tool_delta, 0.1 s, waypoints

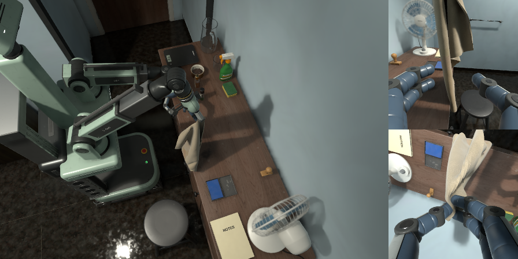R 17 902 504, 32 94 -8, -51 24 82, 0, tips 0 -8 143, 12 5 146, -12 3 146. L -90 1131 677, 30 11 -95, -95 0 -30, 54, tips 0 36 145, 12 -35 146, -12 -35 146. Camera 2134, 0 89 45, 100 0 0

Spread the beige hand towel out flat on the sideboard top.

R497496501500501504500t500533476i500472483m500471481 L502500506500500500501t500500500i500500500m500500500
